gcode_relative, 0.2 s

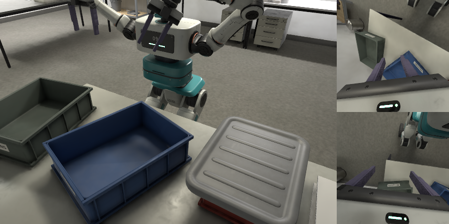R 346 -286 303, 0 1 -100, 0 100 1, 128. L 414 135 329, 36 -35 -86, -48 73 -50, 56. Camera 1174 688 651, -71 -42 -57, -52 86 1

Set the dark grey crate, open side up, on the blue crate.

T1 G91 G1 X-1.6 Y-18.6 Z-1.9
T2 G91 G1 X6.9 Y-9.0 Z-11.6 A-4.8 B-1.5 C6.7 S56.0
